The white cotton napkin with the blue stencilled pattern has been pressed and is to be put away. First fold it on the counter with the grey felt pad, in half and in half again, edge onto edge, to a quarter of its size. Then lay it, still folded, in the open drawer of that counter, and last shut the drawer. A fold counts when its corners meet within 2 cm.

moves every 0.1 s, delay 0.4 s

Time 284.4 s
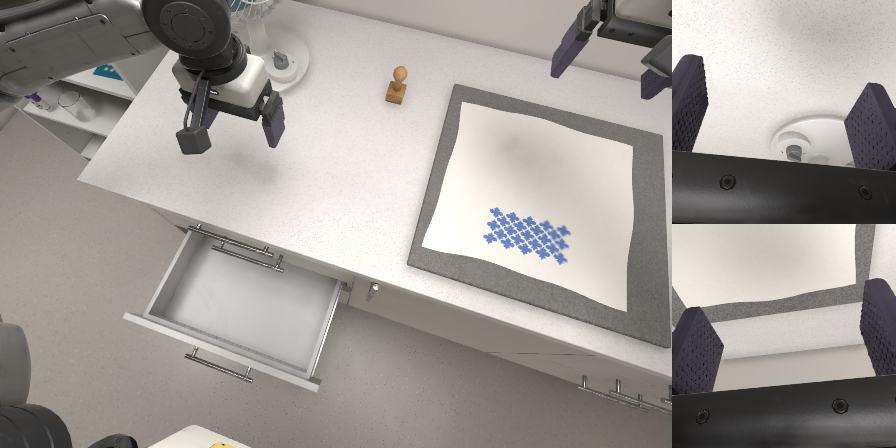C569 R580575327500600500405500532094e610542252 L466597326500600500405500532094e388567309

hold
B500500495
B500500481
B500500463
B500500447
B500500436
B500500432
B500500435
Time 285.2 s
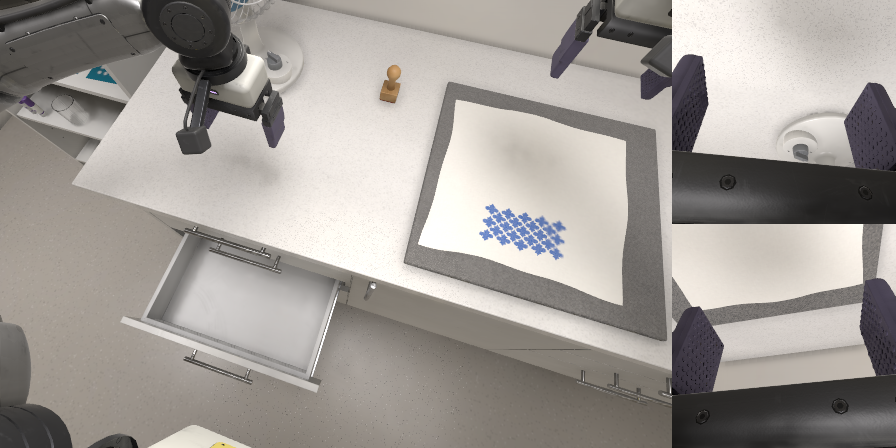C569 R580575327500600500405500532094e609542254 L466597326500600500405500532094e387567307

B500500444
B500500458
B500500476
hold
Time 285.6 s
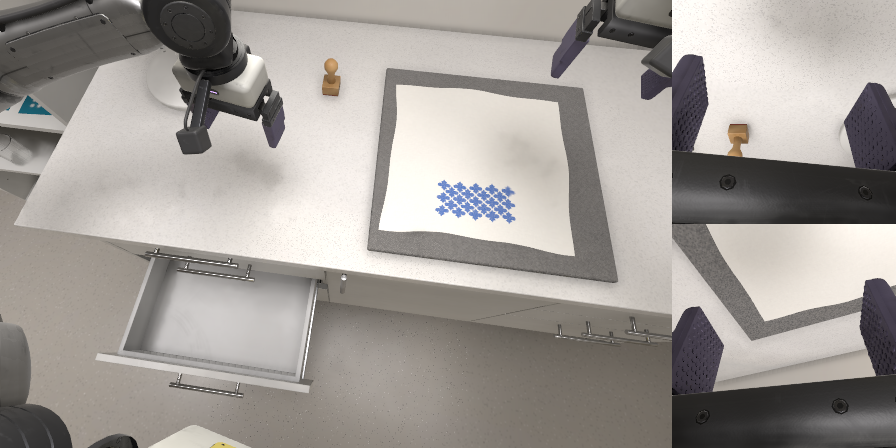C569 R580575327500600500405500532094e610542252 L466597326500600500405500532094e388567309

hold
hold
hold
hold
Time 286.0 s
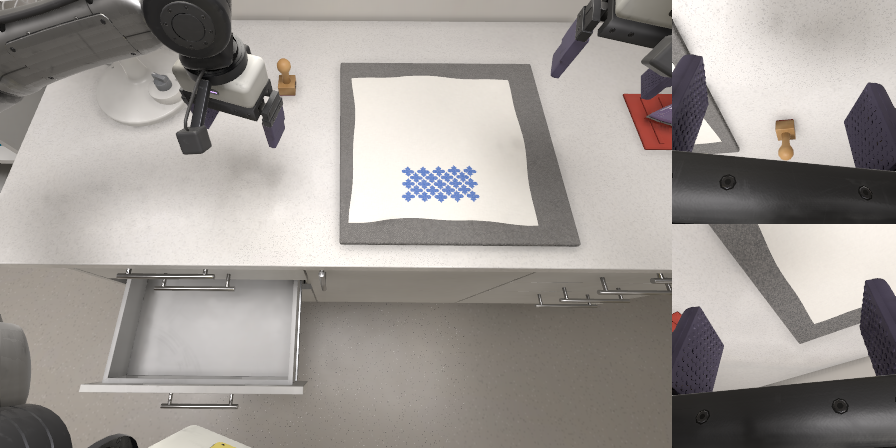C569 R580575327500600500405500532094e610542252 L466597326500600500405500532094e388567309

R503508505500507500460 L515504506500510500460
R505516510500513500460 L530509513500519500460
R507520513500516500460 L539511517500524500460
R508518513500517500500 L538510517500524500500
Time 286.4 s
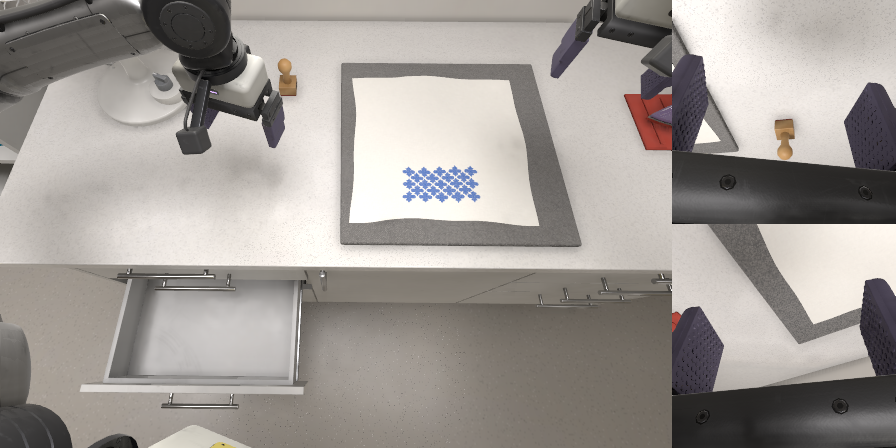C569 R580575327500600500405500532094e610542252 L466597326500600500405500532094e388567309

R506520513500517500463 L537511516500525500500
R506520512500516500500 L538512515500525500465
R506520512500516500500 L538511516501524500500
R507520512501517500500 L538510516501524499500
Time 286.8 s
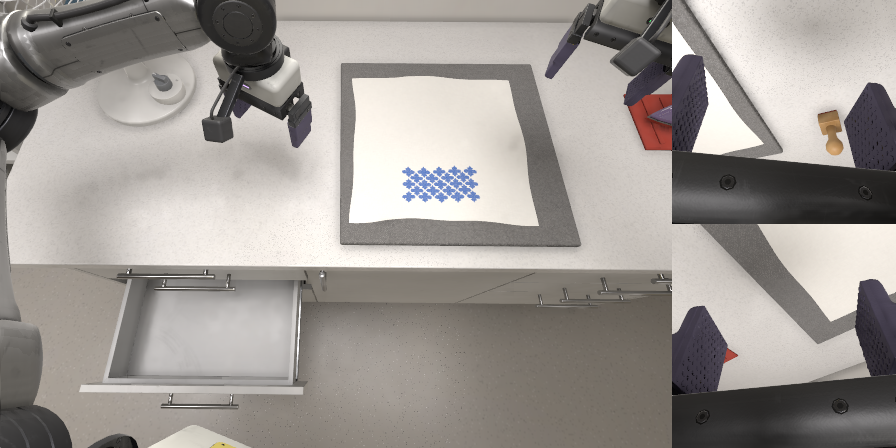C569 R583582332500600500414500551079e608545255 L480600331500600500419500559087e401569315

R506520511501517500500 L537511516501524499500
R505521509500517500500 L535513515500524500500
R504523509500518500500 L529515512500522500500e529502503
R504527509500520500500 L523516510500519500500
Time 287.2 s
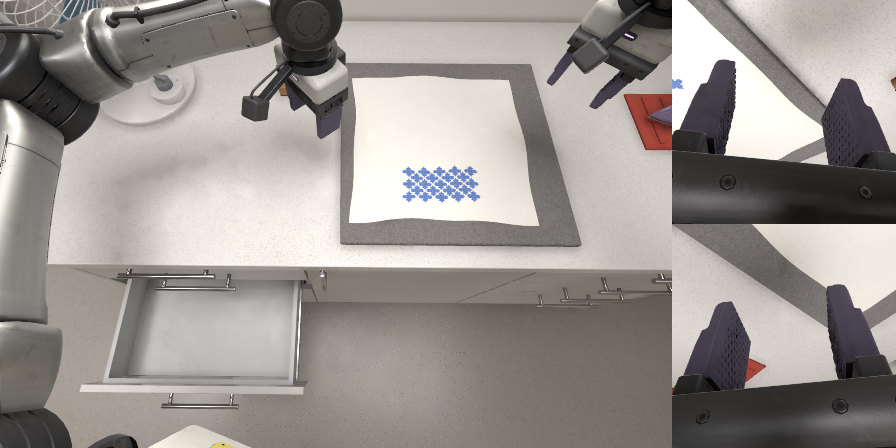C569 R585589336500600500426500568051e607548258 L493605337499600500441500581055e413571318

R504531508500522500500 L516516508501516500500
R503534506500524499500 L513517506501514500500
R503534505501524499500 L511518504501513499500
R502534504501524500500 L510519504500512499500
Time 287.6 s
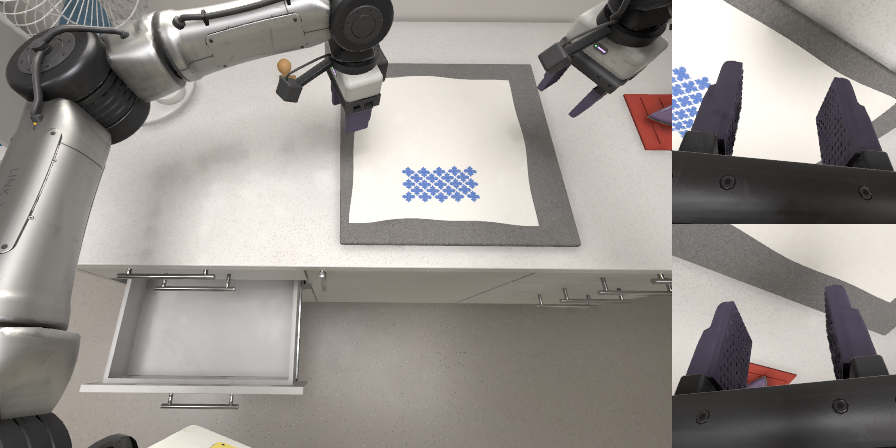C569 R587599341500600500446500584051e605553260 L506610343500600499470501595052e427572321

R502535503500524500500 L510519504500512500500
R502533503500523500500 L510518504500512500500
R501521502500515500500 L506512503500508500500
R500508501
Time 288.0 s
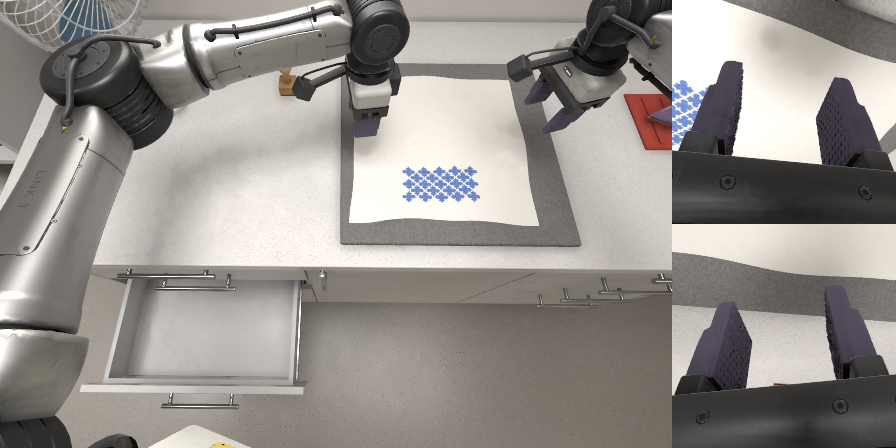C569 R588612343500600500477500597051e603559263 L512617345500600500490500599052e434575321

L500500500
hold
R500501499 L500502500
R500512499 L500513499
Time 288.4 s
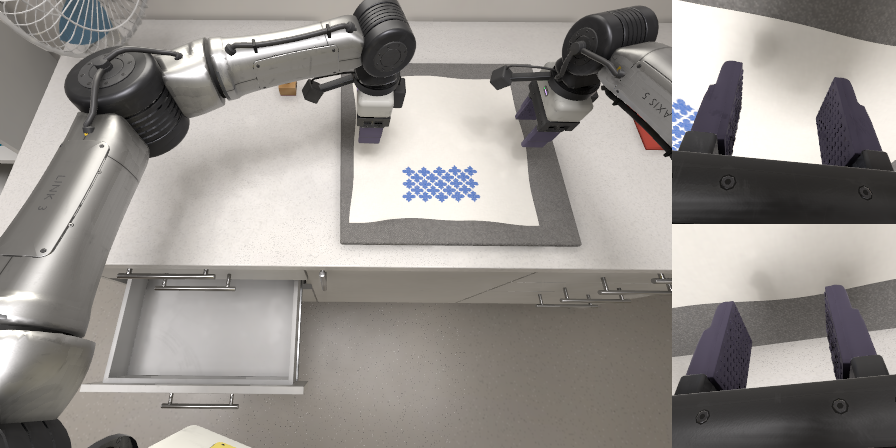C569 R589623344500600500504500600051e602566264 L515623346500600500503500600052e438578320

R501523499 L500523499
R500525499 L500525498
R500519499 L500519499
R500515501 L500516500
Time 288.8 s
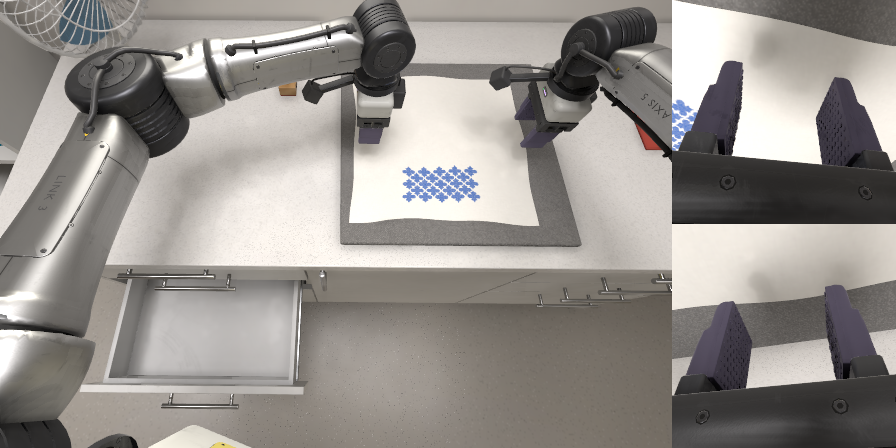C569 R589624344500600500503500600051e602566264 L515624346500600500503500600052e438579320

R501514500 L500514501
R500510500 L500509500
hold
hold
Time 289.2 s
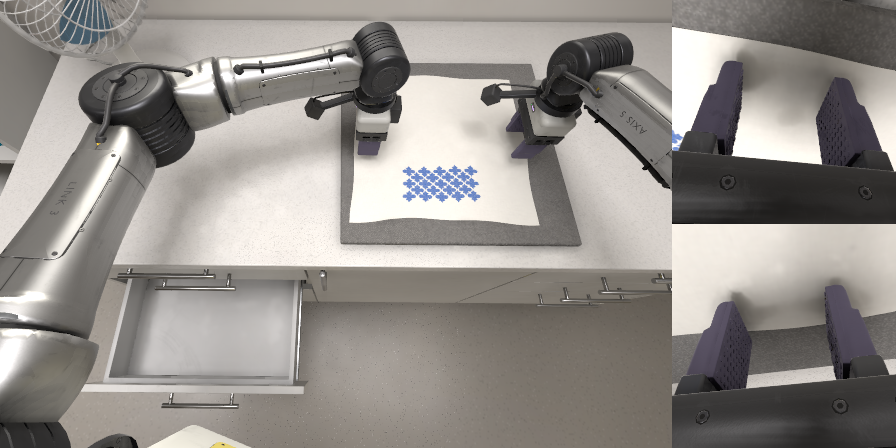C569 R589634344500600500503500600051e601572265 L515634346500600500503500600052e438584319

R500503499500500500490 L499503499500500500490
R500503499500500500490 L499503499500500500490
R500503499500500500490 L499503499500500500490
hold
R500503499500500500490
R500503499500500500490 L499503500500500500490
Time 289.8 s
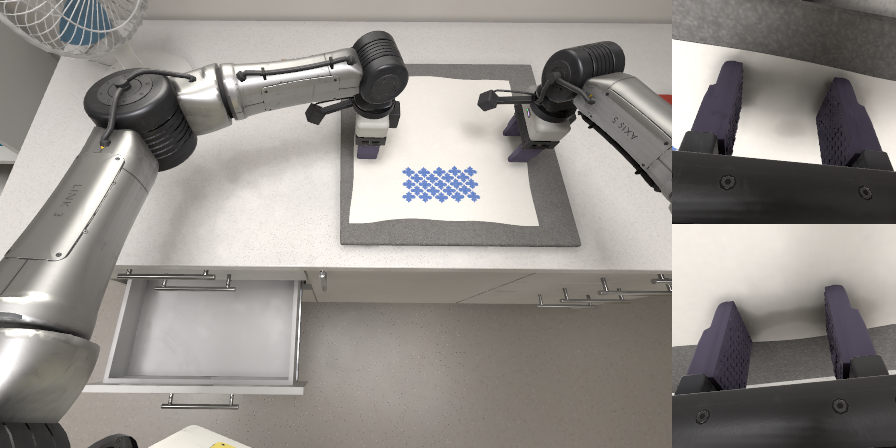C569 R589635344500600500503500600051e601573265 L515635346500600500503500600052e438585319

R500503499500500500490 L499503500500500500490
R500503499500500500490 L499503499500500500490
R499503499500500500490 L499503499500500500490
R499503499500500500490 L499503499500500500490
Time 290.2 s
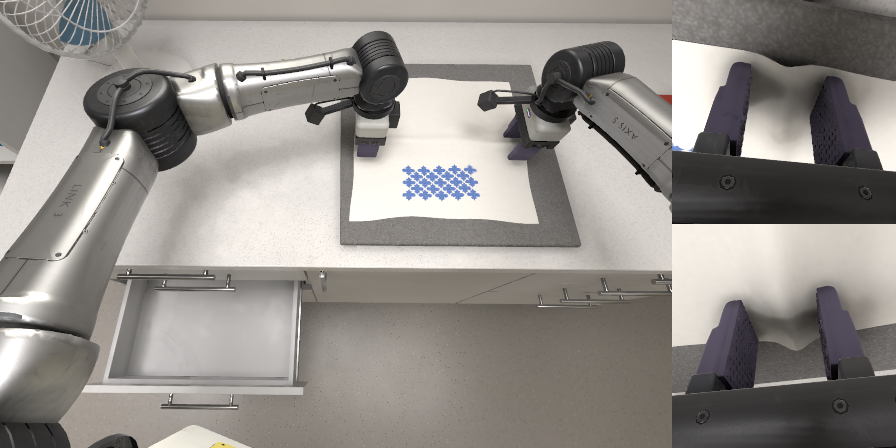C569 R589635344500600500503500600042e601573265 L515635346500600500503500600043e438585319

R500503499500500500490 L499503499500500500490
R500503499500500500490 L499503499500500500492
R500503499500500500493 L499503499500500500493
R500503499500500500494
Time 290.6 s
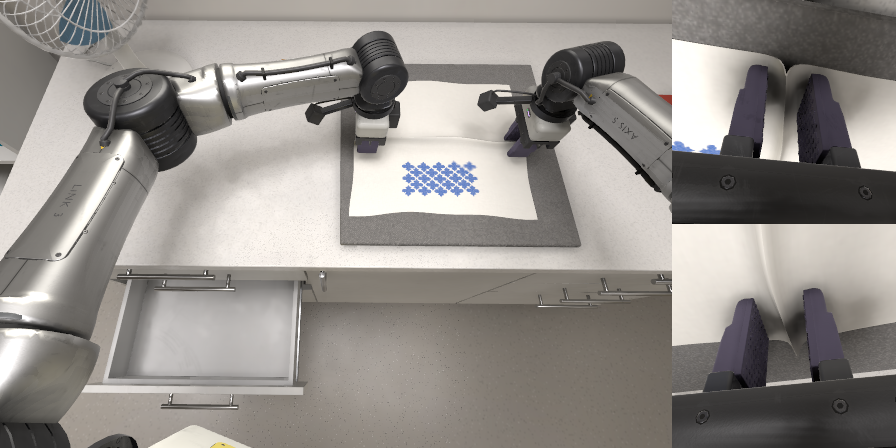C569 R589635344500600500503500600024e601573265 L515635346500600500503500600024e438585319

hold
hold
hold
hold
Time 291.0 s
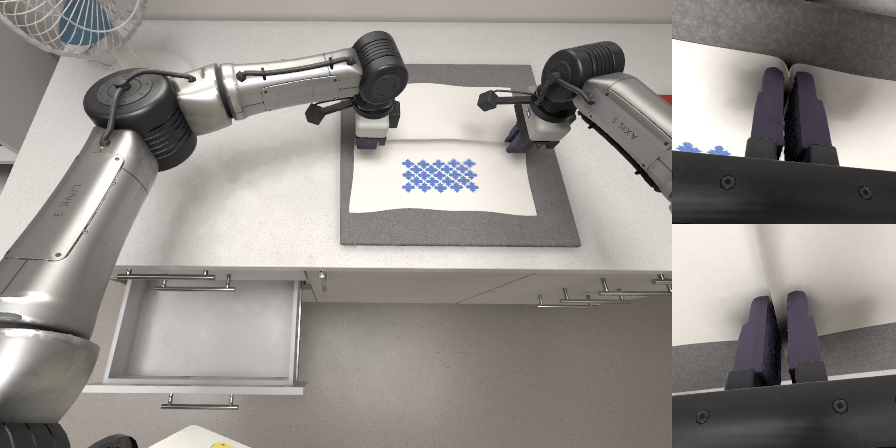C569 R589635344501600500503500600006e601573265 L515635346500600500503500600006e438585319

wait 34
R499484489e511485492 L499484490e495489502
R499465479 L499465480e493479504
R501452475500500500495 L500452475500499500495
R501453474 L501453473
R500455471 L500455470
R499459466499499501500 L499459465
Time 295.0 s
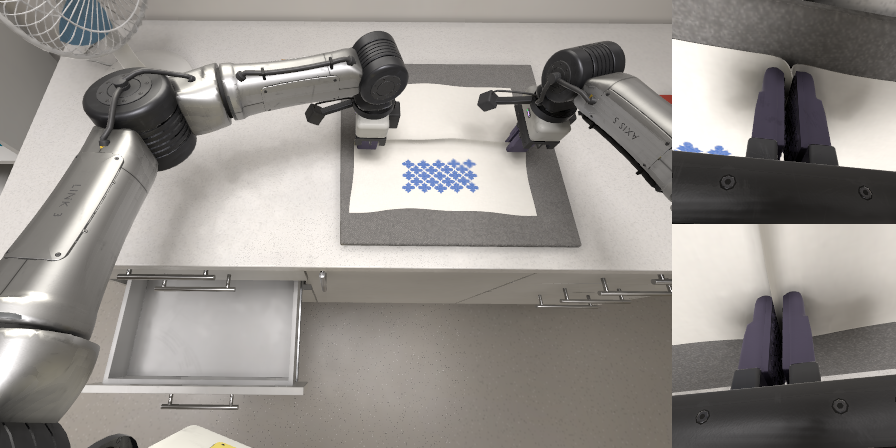C569 R589631342501600500503500600004e605567261 L515631344500600500503500600005e436581320

R500464460 L500465459
R500469457 L500470456
R500474454e523483464 L500473453
R499476453 L500475451499499500500e505483501
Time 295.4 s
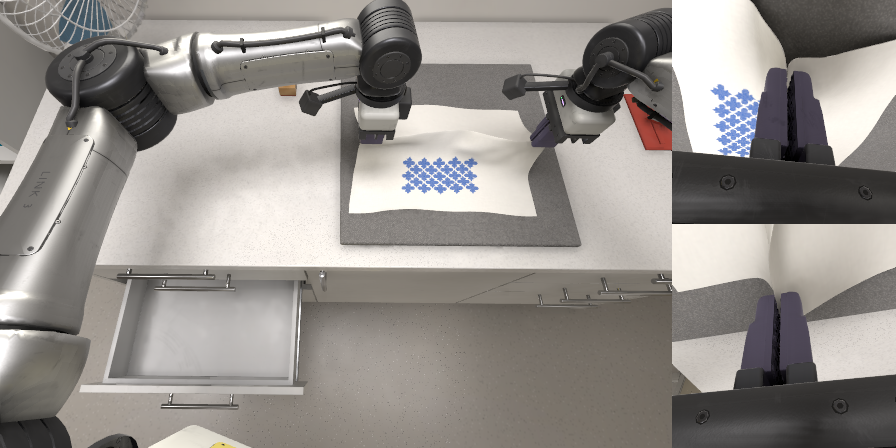C569 R589613330501600501503499600002e615557251 L515613332500600501502499600002e434573321

R500476452500499500500 L500477451e504473500
R500478455 L500479454e508473499
R500486470 L499486470e506484499
Le504494499
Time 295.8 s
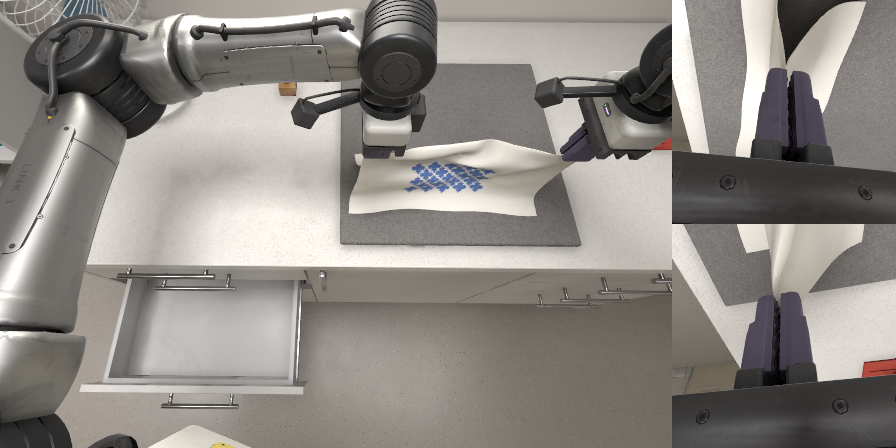C569 R589602315500600500502500600002e622552241 L515602317500600500502500600002e434569321

L500499499500500500500
hold
hold
L500500499
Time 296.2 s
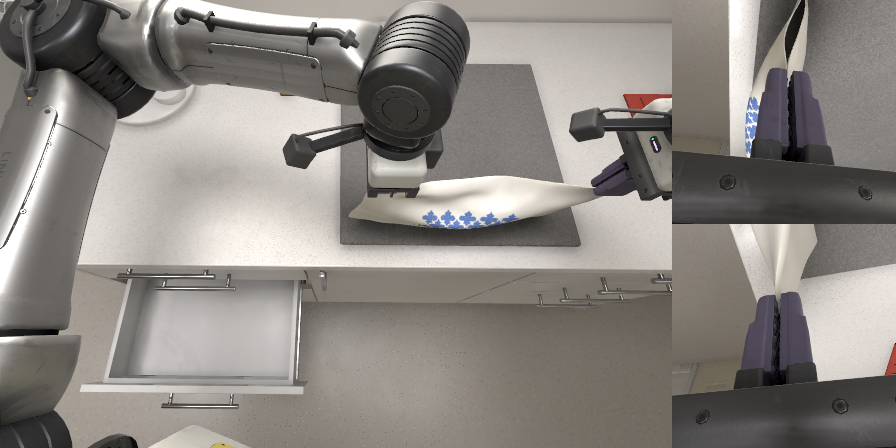C570 R589594298500600501501499600002e629548227 L515594299500600500501500600002e437560321

hold
L500500499
hold
hold
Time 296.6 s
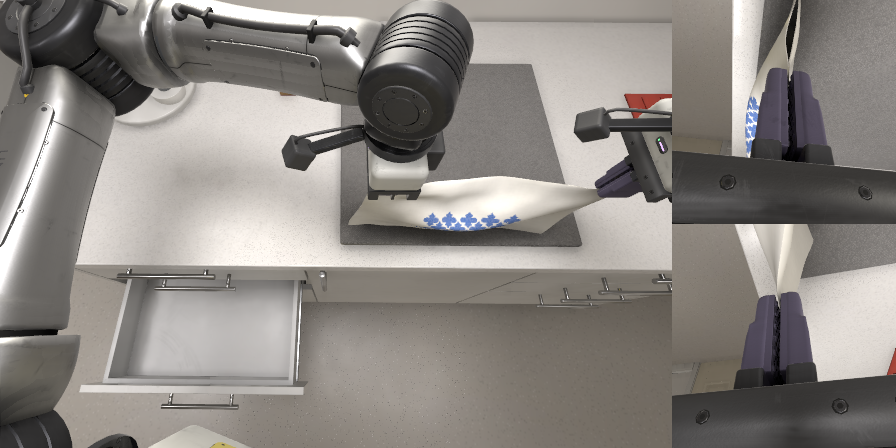C569 R589593298500600500501500600002e629548227 L515593299500600500501500600002e437560321

L500500500
hold
hold
hold
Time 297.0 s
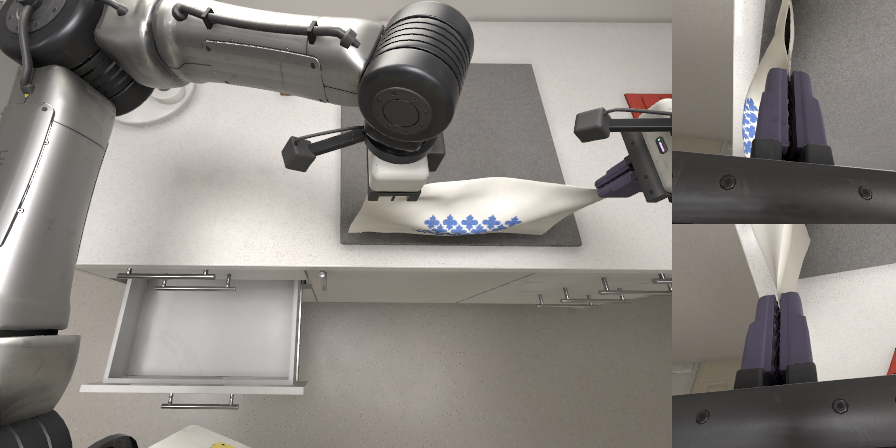C569 R589593298500600500501500600002e629548227 L515593299500600500502500600002e437560321

hold
hold
hold
hold
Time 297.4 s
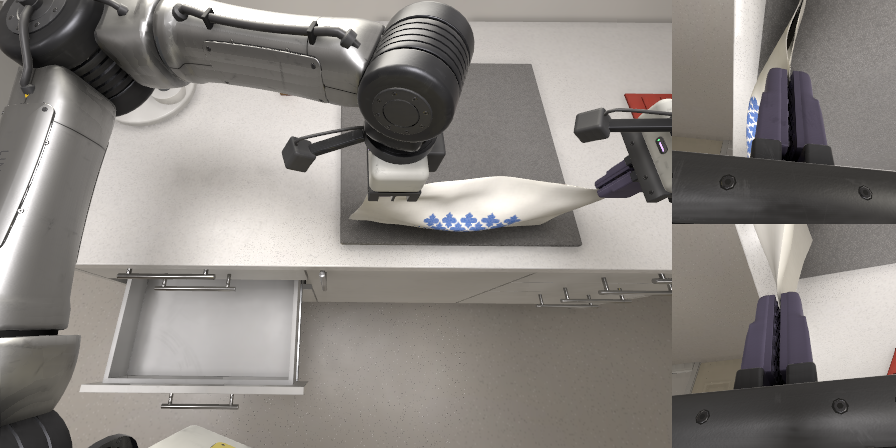C569 R589593298500600500501500600002e629548227 L515593299500600500502500600002e437560321

hold
hold
hold
R500510511497500500500 L500510512496500500500
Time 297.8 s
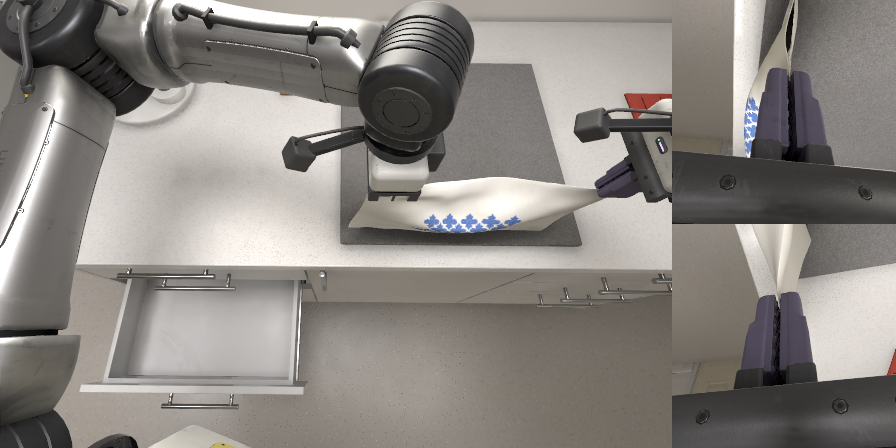C569 R589593298500600500501500600002e629548227 L515593299500600500502500600002e437560321

R500520523494500500500 L500520523492500500500
R499527532492500500500 L499527532490499500500
R500528534493500500500 L500528533491500500500
R501530533494500500500 L501530533492500500500
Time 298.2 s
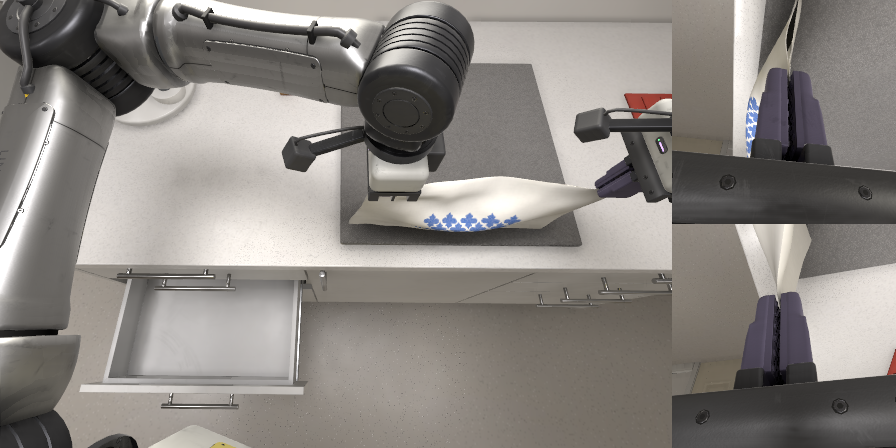C569 R589593298500600500501500600002e629548227 L515593299500600500502500600002e437560321

R501531532494500500500 L501530532492500500500
R500531533494500500500 L500530533492500500500
R500531534495500500500 L500530534493500500500
R500531535495500499500 L500531534493500500500
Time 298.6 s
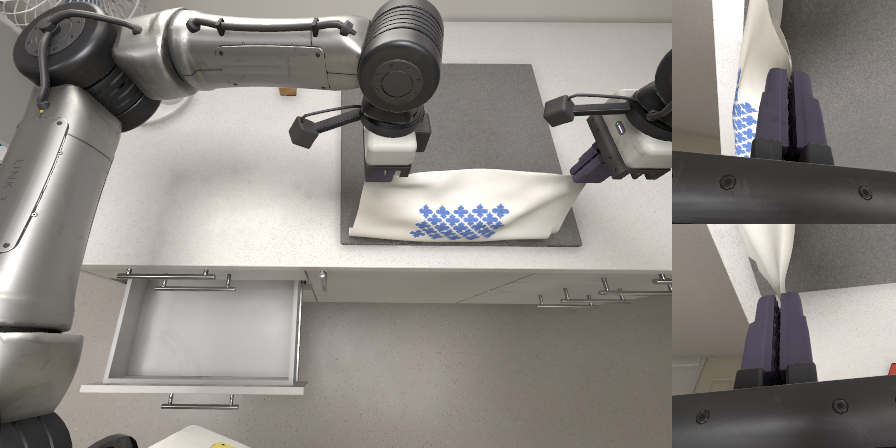C569 R589603309500600490501510600002e623552239 L515603310500599487501513599002e434568321

R501531534495500499500 L501530533492500500500
R500529532495500500500 L500529531493500500500e514511498
R500526529495500500500 L500526528494500500500
R500522525 L500521524496500500500
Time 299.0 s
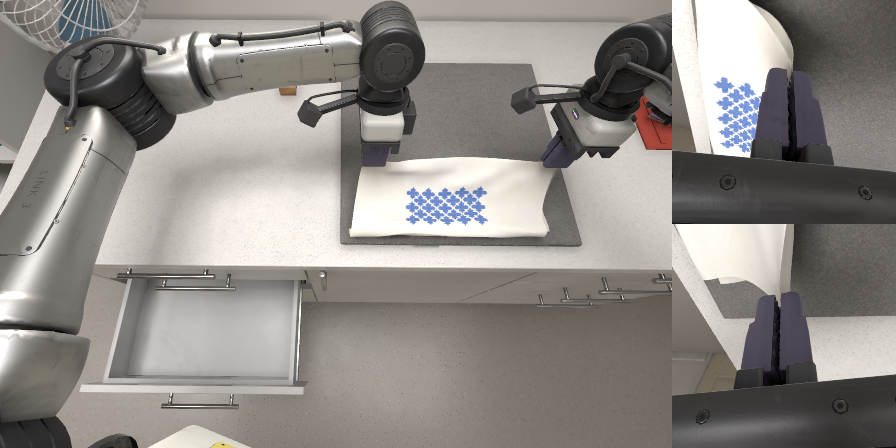C569 R589617325499598481501519598002e609561257 L515617325499597475501525597002e436578320

R500518520498499499500 L501517519497500500500
R501510511 L501510511
R500503504499500500500
L500500501500500500500
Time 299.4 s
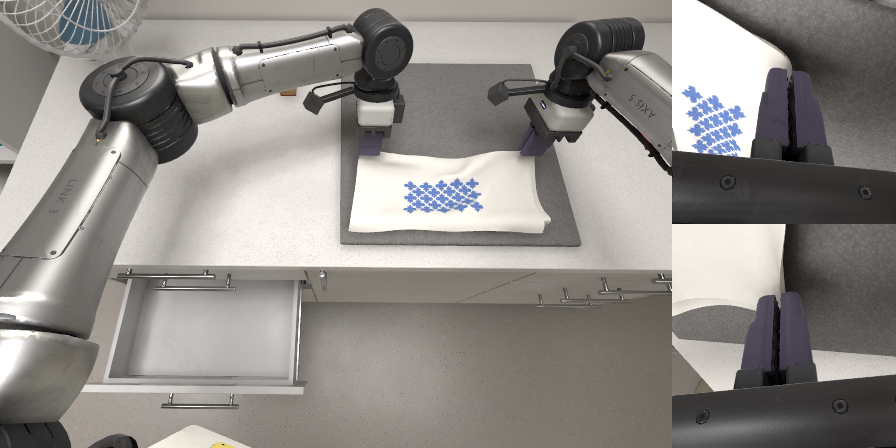C569 R589628336499597474502526597002e596569268 L515628336499594466501534594002e440582320

R501500500500500500500
hold
R500500500
hold
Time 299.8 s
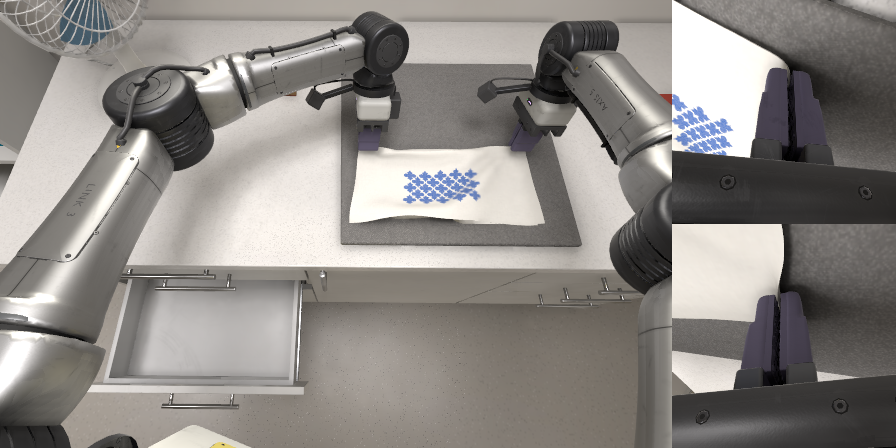C569 R589632341500596472501528596002e585574274 L515632341499593463501537593002e444584319

hold
hold
L500500501
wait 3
R500500500500500500526 L500500500500500500526
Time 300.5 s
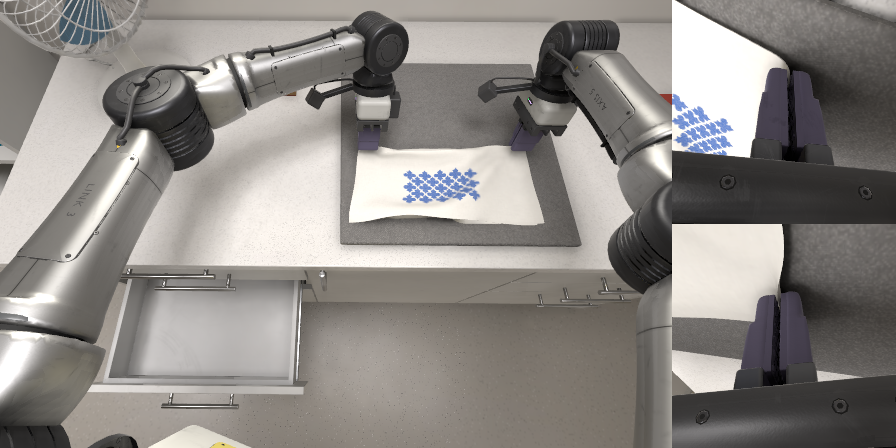C569 R589632341500596472501528596002e585574274 L515632342499593463501537593002e444584319

hold
hold
hold
hold
hold
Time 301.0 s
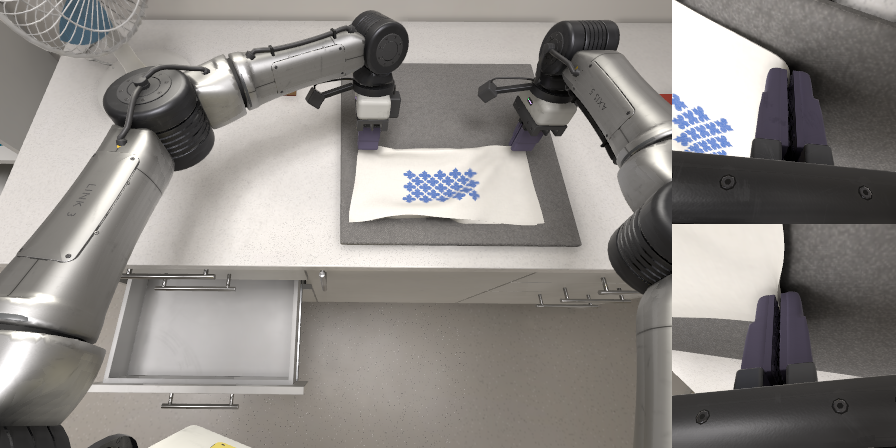C569 R589632341500596472501528596006e585574274 L515632342499593463501537593002e445584319

hold
hold
hold
hold
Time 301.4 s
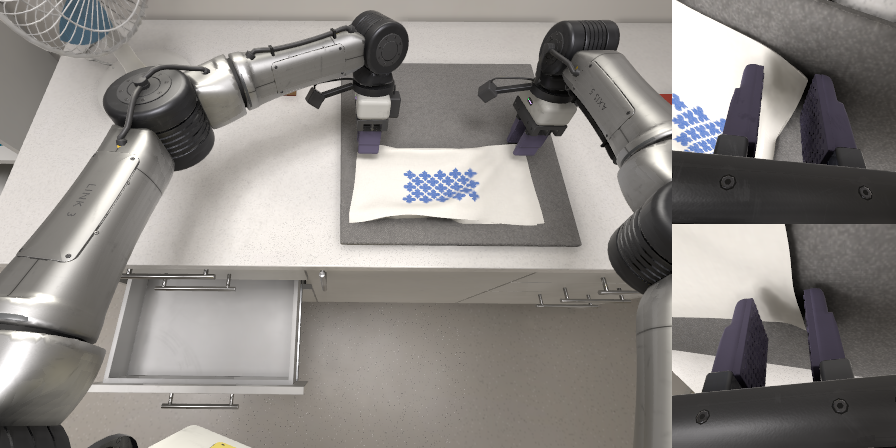C569 R589632341500596472501528596028e585574274 L515632342499593463501537593028e445584319

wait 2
R500494501 L500494501
R500484504 L500484504
R500477505503500500500 L501476505504500499500
R500476505507500500500 L501476504510500499500
R502477501511500500500 L500478502515500500500
R501478500513500500500 L500479501517500500500
R500478500514500500500 L500478501518500500500
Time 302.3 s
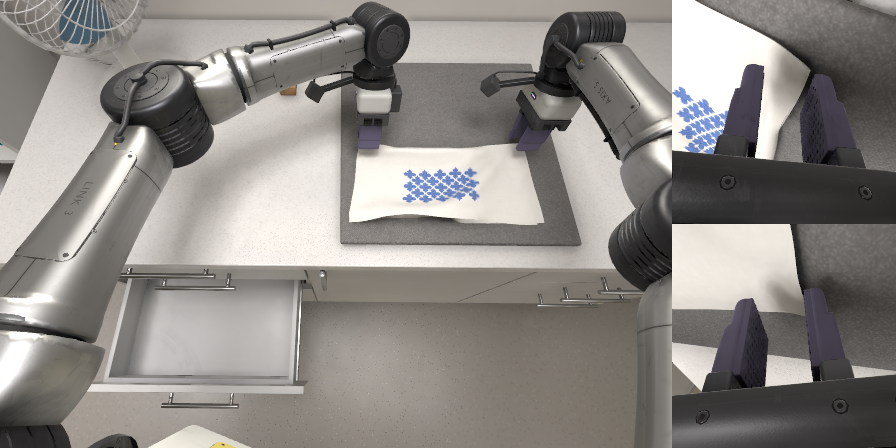C569 R589627343500596473501527596028e585571274 L515627343500593464502536593028e444581319

R499478500514500500500 L500478502518500500500e489479502
R500482500511500500500e520484484 L500482501515500500500
R500491500 L500491500
hold
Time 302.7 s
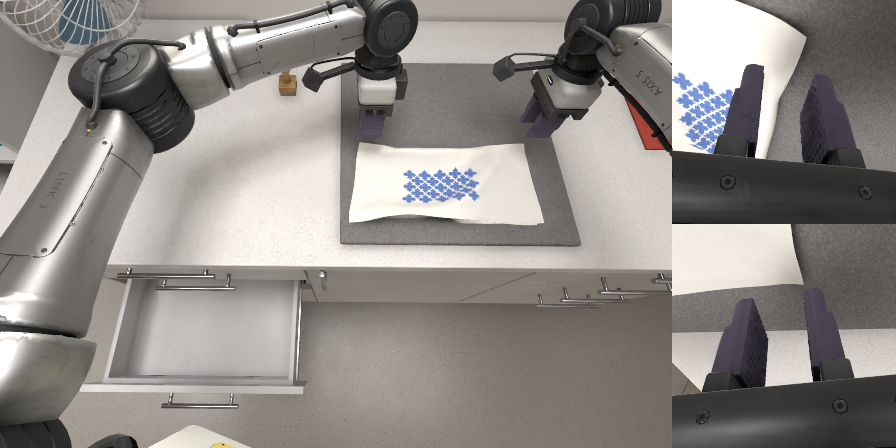C569 R589618343500599490501510599028e598563267 L515618344500599487502513599028e439575321

hold
R500500500
R498507502500500500528 L502508503500500500528
R492520507499500500500 L505521508499500500500
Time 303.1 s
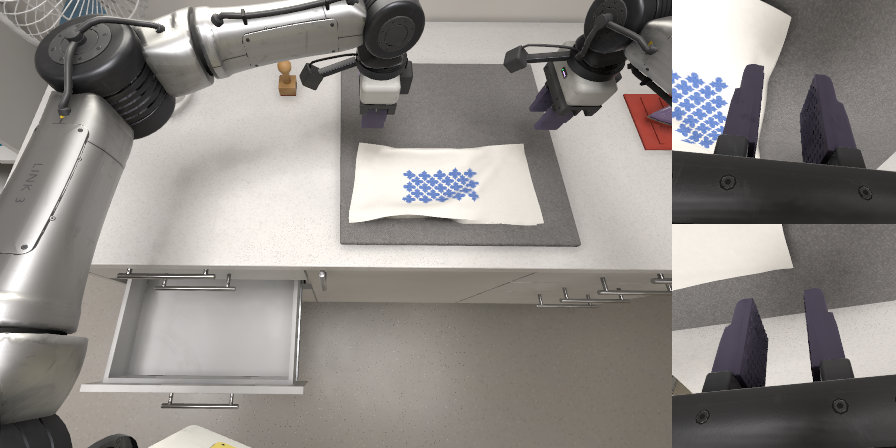C569 R589613343500600500501500600028e603559263 L515613344500600500502500600028e437570321

R487532512498500500500 L508532511498500500500
R485536513498500500500 L509535512498500500500
R487533511 L508532511498500500500
R491528508499500500500 L506528508
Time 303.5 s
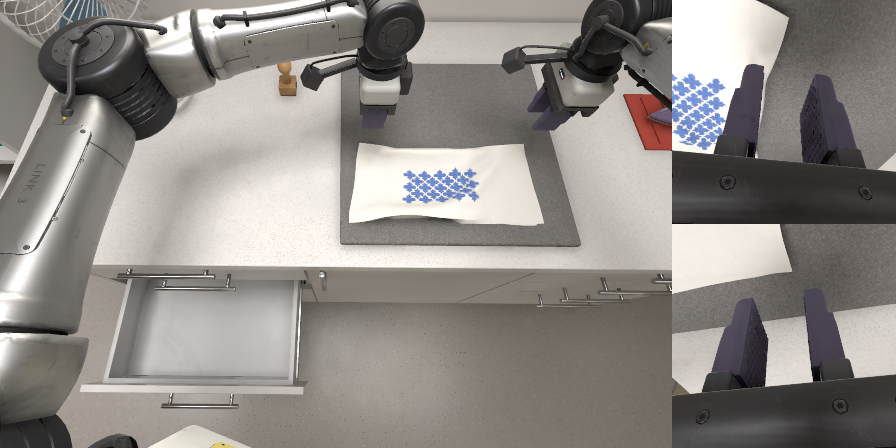C569 R589615344500600500501500600028e602560263 L516615345500600500501500600028e437570321

R495523505 L503523504
R498519502 L501519502
R500513500 L500514501
hold
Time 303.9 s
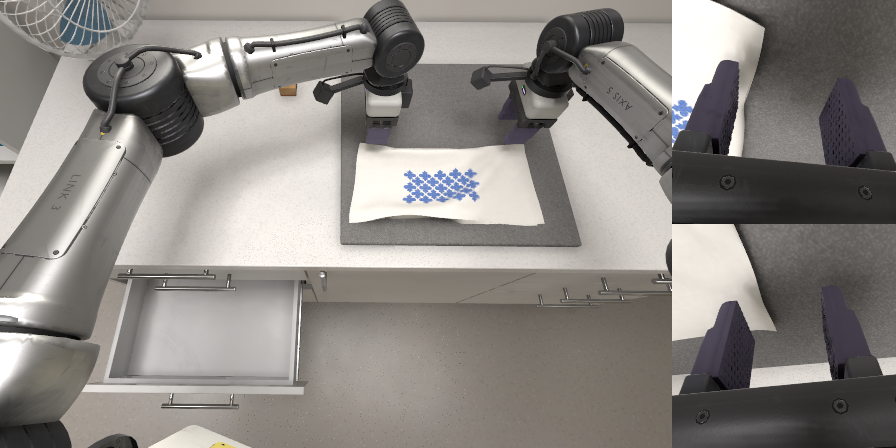C569 R583630349500600497501503600056e592570270 L519630350500600496502504600056e444579320

R500501500
R500501500
hold
R500501502500500500460 L500501501500500500460
